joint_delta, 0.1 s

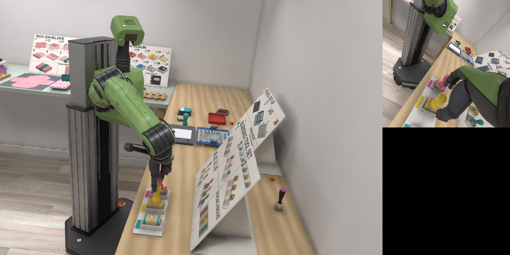R joints -50 139 54 97 44, 486 -422 114, 0 0 -100, -31 95 0, 60, tips 15 9 124, 24 83 126, 6 85 125, -10 41 66. Torso joints 514. Base. Camera 902 -1198 675, -35 85 -39, 90 42 10

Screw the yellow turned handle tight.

R492499507486496491t500505500i500495500m500495500r500500500 B500500500
